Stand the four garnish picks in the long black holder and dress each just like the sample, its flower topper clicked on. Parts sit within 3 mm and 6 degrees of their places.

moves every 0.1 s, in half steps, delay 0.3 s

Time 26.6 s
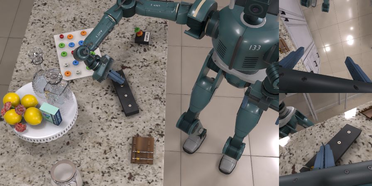C556 R486864514578557474468500405002e491820586 L605796430500600499583499445110e669775445

R500506500
R500504500500500500514
hold
hold
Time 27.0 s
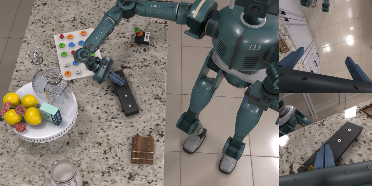C556 R486867514578557474468500405002e491821585 L605796430500600499583499445110e669775445

hold
hold
hold
R492474501
R485446503
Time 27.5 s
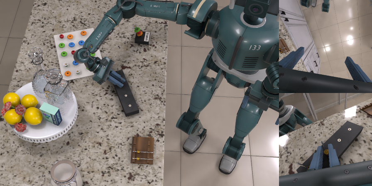C556 R486868514578557474468500405016e491821585 L605796430500600499583499445110e669775445

R481426498501500506500
R486422489504498511500
R501446467507496521500
R515480446509494530500
